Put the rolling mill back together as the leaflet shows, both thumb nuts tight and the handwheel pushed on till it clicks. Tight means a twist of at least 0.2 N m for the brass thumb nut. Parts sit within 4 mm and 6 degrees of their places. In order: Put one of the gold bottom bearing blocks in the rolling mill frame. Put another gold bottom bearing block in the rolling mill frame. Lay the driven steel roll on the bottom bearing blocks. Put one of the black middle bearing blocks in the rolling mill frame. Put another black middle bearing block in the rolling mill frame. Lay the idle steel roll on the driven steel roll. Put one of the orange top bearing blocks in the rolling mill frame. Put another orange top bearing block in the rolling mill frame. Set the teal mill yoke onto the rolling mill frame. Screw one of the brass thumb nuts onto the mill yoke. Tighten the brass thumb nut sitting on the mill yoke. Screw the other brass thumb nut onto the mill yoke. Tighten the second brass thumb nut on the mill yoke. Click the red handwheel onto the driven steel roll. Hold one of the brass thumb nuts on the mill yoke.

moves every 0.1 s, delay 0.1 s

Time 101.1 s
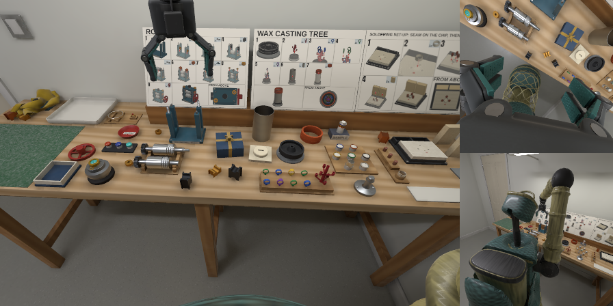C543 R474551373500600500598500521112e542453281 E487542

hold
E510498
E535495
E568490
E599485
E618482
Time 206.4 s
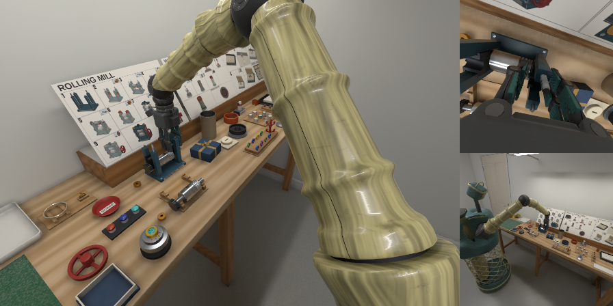C536 R443619432500600500556500583040e517503355 E474535

hold
R500497500
R500493500
R500484500
R500477500
R499470500
R500467499
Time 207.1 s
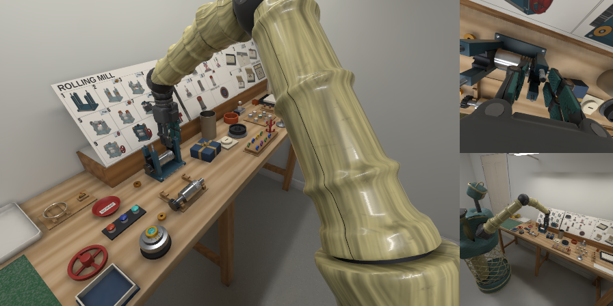C536 R443612432500600501556500583040e518500354 E474535

R500467500
R500473500
R499483500
R499492500
hold
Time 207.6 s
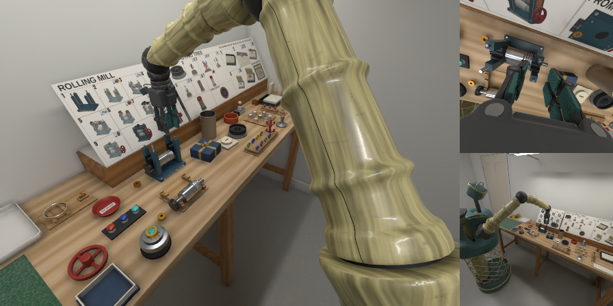C536 R443597432500600501555500583040e520495350 E474535

hold
hold
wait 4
R501500498500501500512
R502500495500503500500
R505501489500508500500e504493494
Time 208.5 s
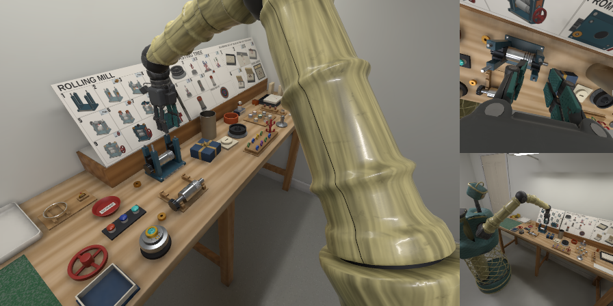C536 R444597431500600500557500582051e520495349 E474535

R508501482500512500500e505488490
R510501478500515500500
R510501476500517500500
R510501475500518500500
R510500475499517500500
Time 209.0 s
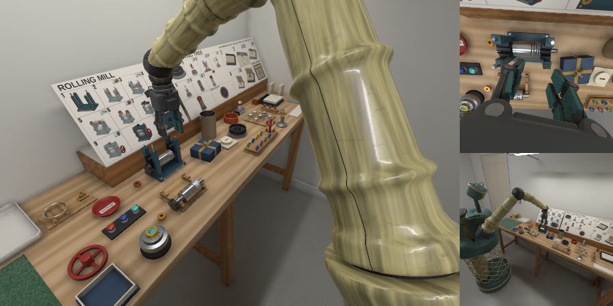C536 R448598421500600501576500565052e521487342 E474535

R510500475499517500500
R511501476500518499500
R510501475500518499500
R511500474499518500500
R511500475499517500500
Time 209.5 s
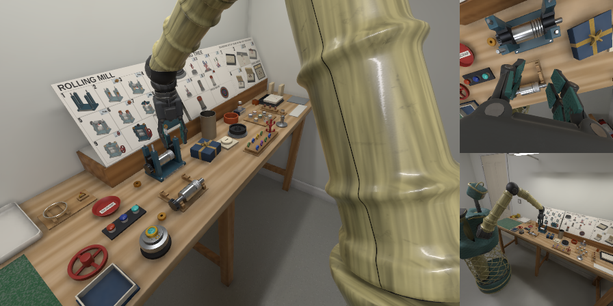C536 R454598407500600500594500535052e520477330 E474535

R512501476500517500500
R511502476500517500500
R510502476499517500500
R510504478499517500500
R509508481500518499500e492494484
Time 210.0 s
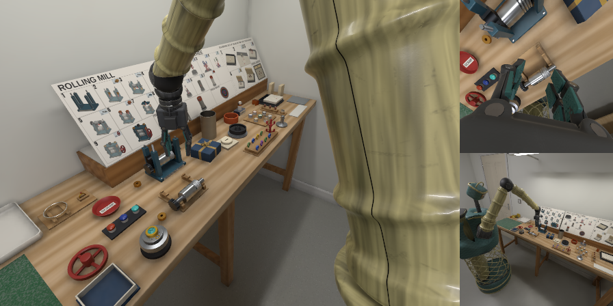C536 R460599394499600500600501502052e518470317 E474535

R507511484500518499500e490497488
R506515487499517500500e487499491
R506517489499517500500e485501492
R506517490500517500500e485502493
R505517489500517500500e484502494
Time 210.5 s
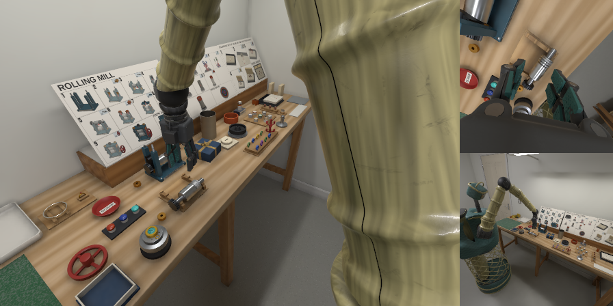C536 R464607386500600500595500468052e512468310 E474535

R505518489500516500500e485503495
R504521492500514500500e485506499
R502523494500510500500e486508505
R501524496500506499500e489509509
R501524498e491510512
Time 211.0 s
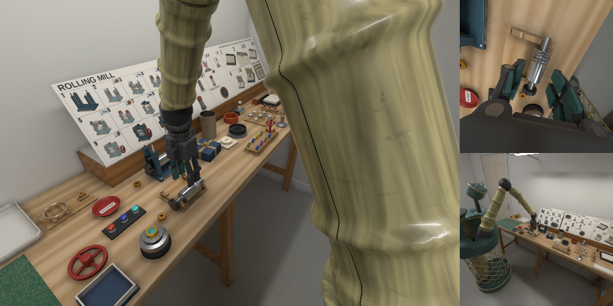C536 R466619381500600500584500445052e504471309 E474535

R500516499500500500500e495507509
R500507500e498503504
R500502499
hold
hold
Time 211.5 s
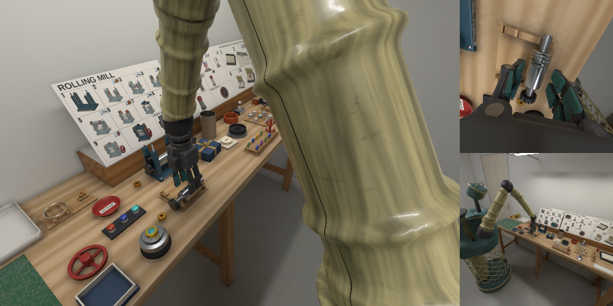C536 R467625381500600500583500445052e501474313 E474535

hold
R500501500
R500504500
R500510500
R500515500
R500517500
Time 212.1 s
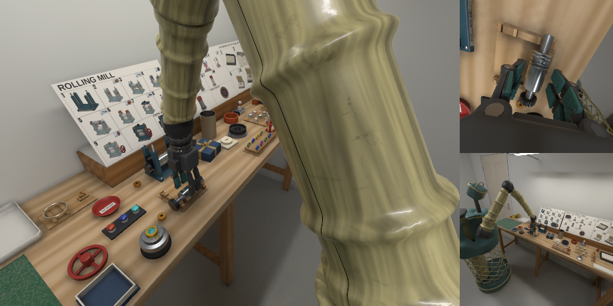C536 R467628381500600500583500445052e500475315 E474535

R501515500
R501510500
R500505500
hold
hold
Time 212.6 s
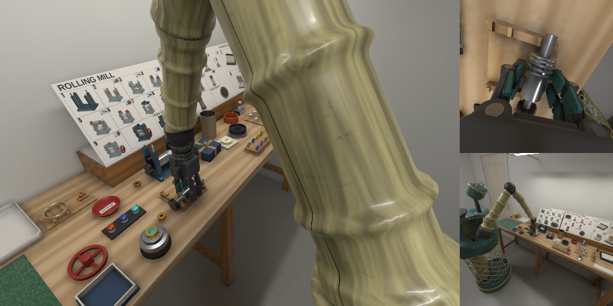C536 R467634381500600500583500445052e498478319 E474535

R500500500500500500476
hold
hold
hold
hold
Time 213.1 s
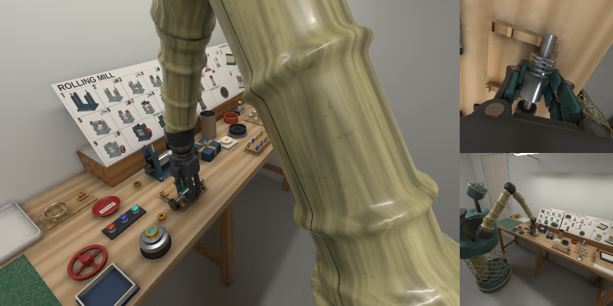C536 R467634381500600500583500445041e498478319 E474535

hold
R500498500
R500494500
R500486500
R500477500
R500470500
R499465502
R495461505
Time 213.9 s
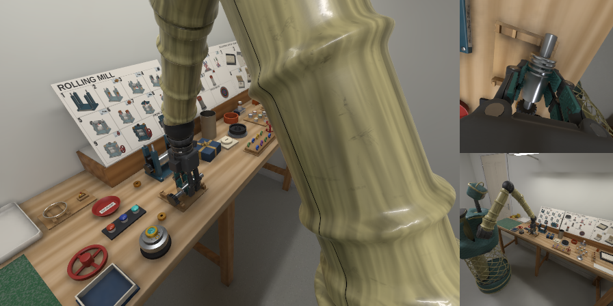C536 R467627381500600500583500445041e500475314 E474535

R492458507
R491456509
R490456511
R488459513
R486463515
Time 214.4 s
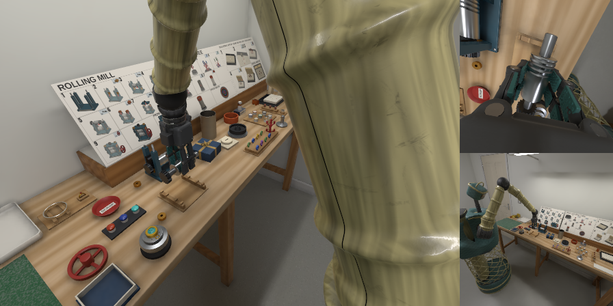C536 R463605386500600500583500445041e504468305 E474535

R483475520
R480486525
R478494528e491513521
R477495529
R476495528
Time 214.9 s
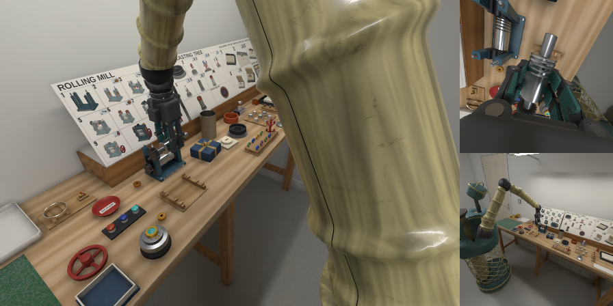C536 R453595398501600499583499445041e501472309 E474535

R475494527
R475495527
R476497528
R480500525
R485504520
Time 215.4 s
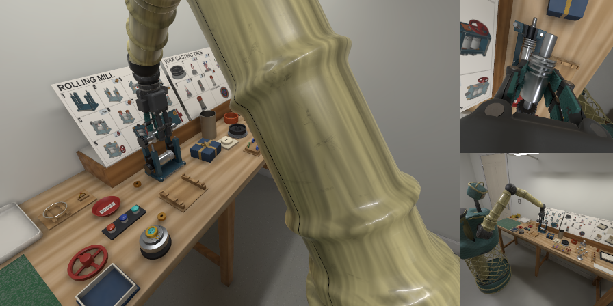C536 R440594414501600499583499445041e493483321 E474535

R492510511
R498514504
R501517500
R501517499
R500516499
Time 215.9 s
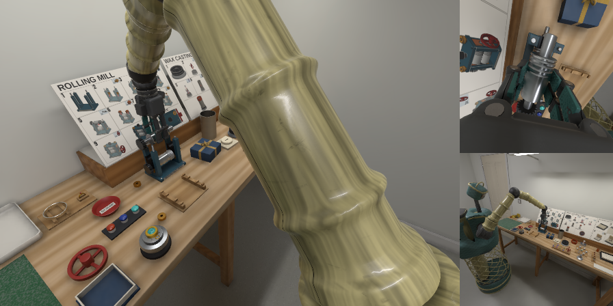C536 R436602420500600500583500445041e489490327 E474535

R500513499
R501507499
R501501499
hold
hold
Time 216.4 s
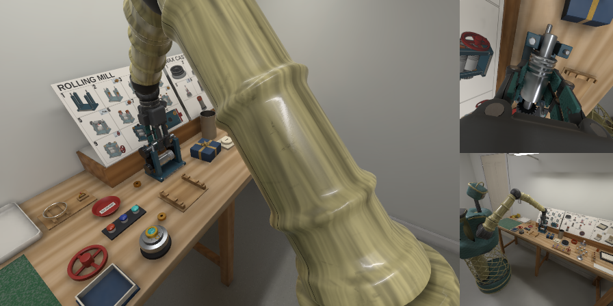C536 R436610420500600500583500445041e488493329 E474535

hold
hold
hold
R501495498
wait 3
R500496500
R500498500
R501501499
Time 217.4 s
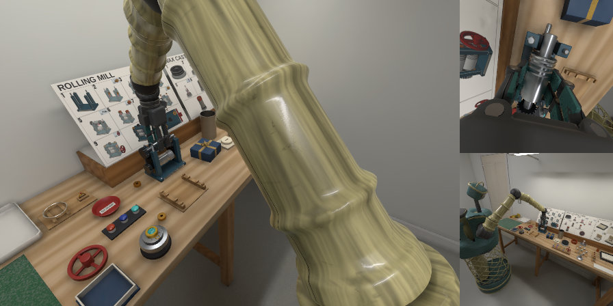C536 R436610420500600500583500445041e488492329 E474535

R501503499
R500505499
R500506500
R500506500
R500504500
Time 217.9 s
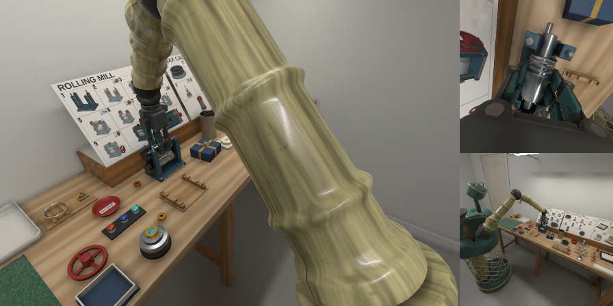C536 R436615420500600500583500445041e487494331 E474535

R500501499
hold
R500496499
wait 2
R500497499
R500501498500500500515
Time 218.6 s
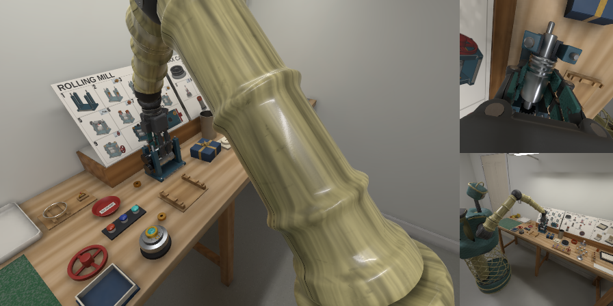C536 R436617420500600500583500445041e486495332 E474535

R500501498500500500511
hold
hold
hold
hold
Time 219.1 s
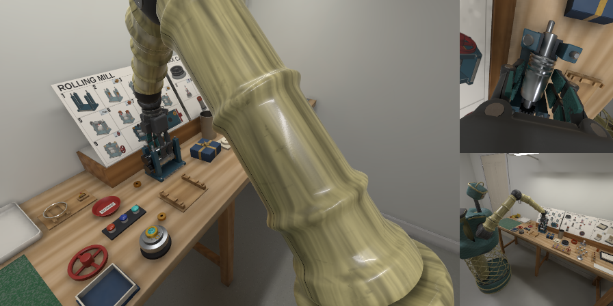C536 R436618420500600500583500445052e486495332 E474535

R500499499
R500497500
R500493501
R500484500
R500476499
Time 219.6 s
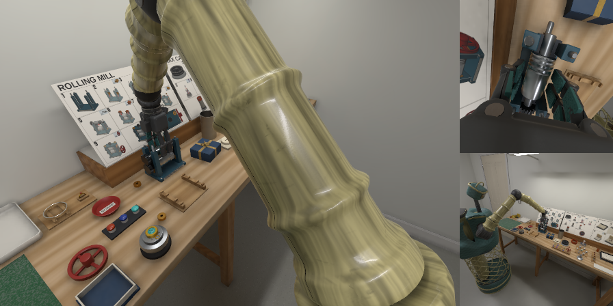C536 R436615420500600500583500445052e486495331 E474535

R500469499
R501467499
R501469500
R500474499
R499482500
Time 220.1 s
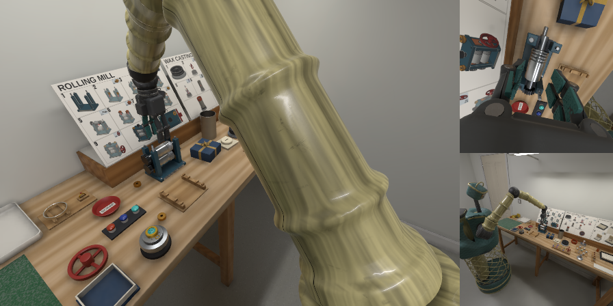C536 R436599420500600500583500445052e489489327 E474535

R499491500
R500497500
hold
hold
hold
hold
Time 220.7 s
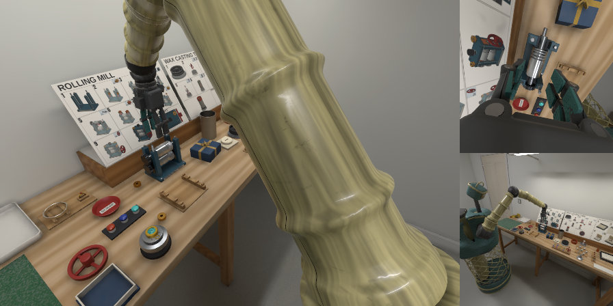C536 R436595420500600500583500445052e490487325 E474535

hold
R499501500
hold
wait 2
R500499496500499500494
R500499491500496500500
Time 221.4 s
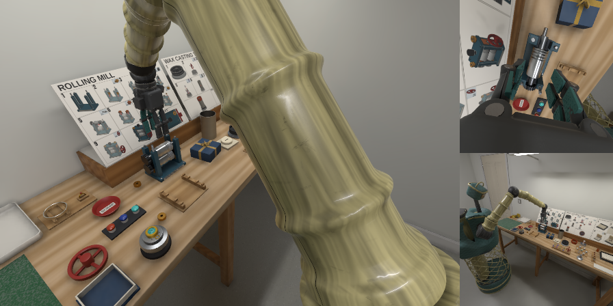C536 R436596420500600500583500445052e490487325 E474535

R499497478500492500500
R499495465500488500500
R498494456500484500500e514478477
R497494453500483500500
R497496456500484500500
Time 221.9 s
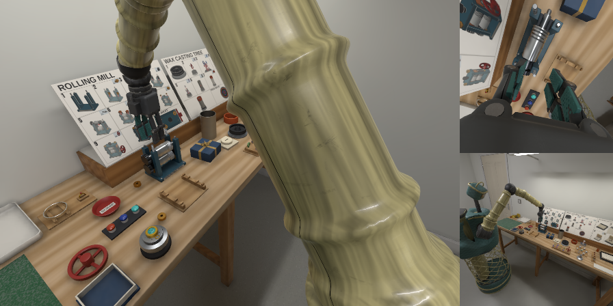C536 R435594406500600500592500461046e494480317 E474535

R498497462499486500500
R499498475499490500500
R500499488499495500500
R500500497499498500500
hold
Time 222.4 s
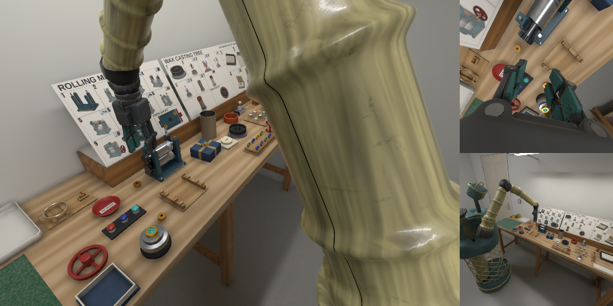C536 R434593389500600501598500482046e498472308 E474535

hold
hold
B500500502
B500500509
B500500520
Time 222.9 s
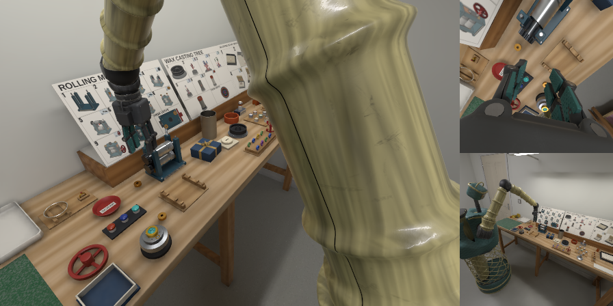C536 R434593389500600500598500482046e499473309 E474535

R498500499 B500500530
B500500540
B500500548
R499499499 B500500557
B500500563
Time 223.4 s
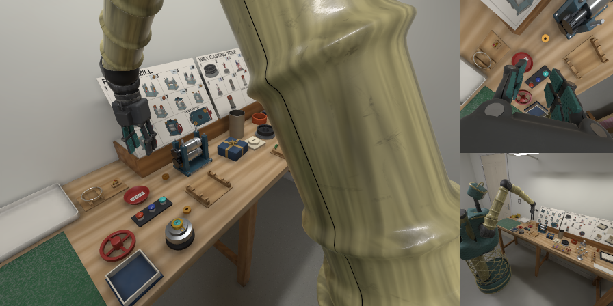C536 R434593389500600500598500482046e500473309 E474535

B500500569
R499500499 B500500574
B500500577
B500500578
B500500578
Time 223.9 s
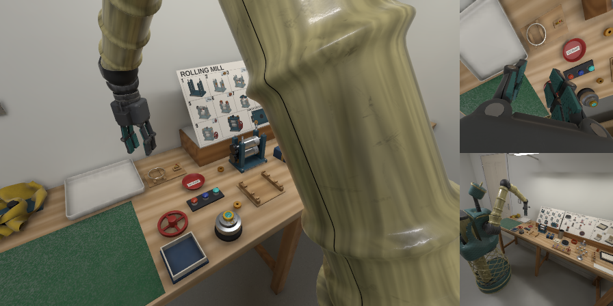C536 R434593388500600500598500482046e501473308 E474535

B500500577
B500500574
B500500571
B500500565
B500500559
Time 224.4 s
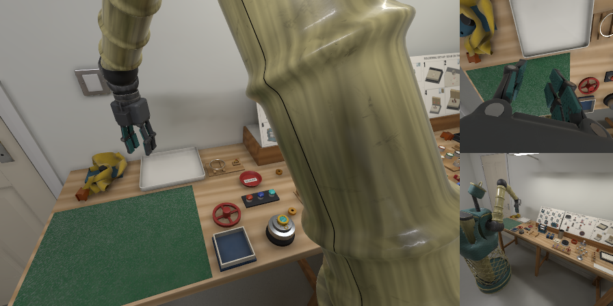C536 R434593388500600500598500482046e501473308 E474535

B500500551
R501500500 B500500543
B500500533
B500500523
R502499501 B500500512
